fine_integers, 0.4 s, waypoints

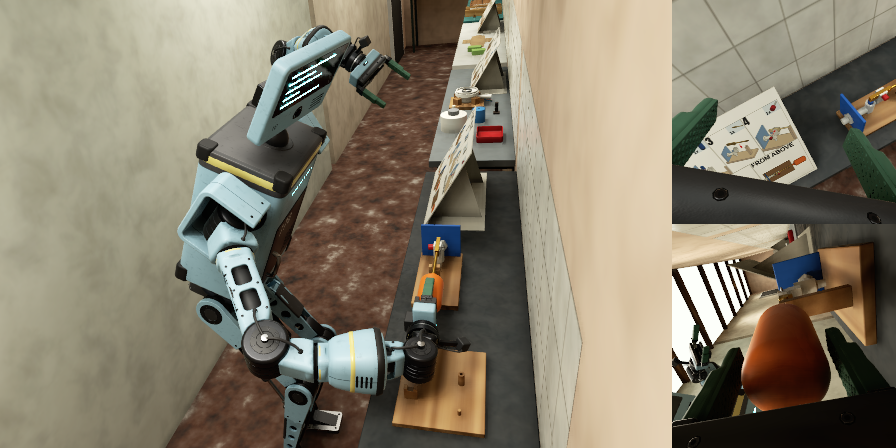R 530 -233 109, -1 100 -1, -1 -1 -100, 70. L 386 255 459, 80 -21 -56, -49 -76 -43, 110. Base. Camera 663 -1197 887, -29 82 -50, 96 26 -13
52956,-23340,10889,-15797,55,136,7018,38640,25487,45921,-24549,10253,-14008,11000,0,0,0

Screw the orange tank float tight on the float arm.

52914,-23309,10857,-15780,6,84,4218,38643,25492,45929,-24548,10250,-14006,11000,4,-10,0
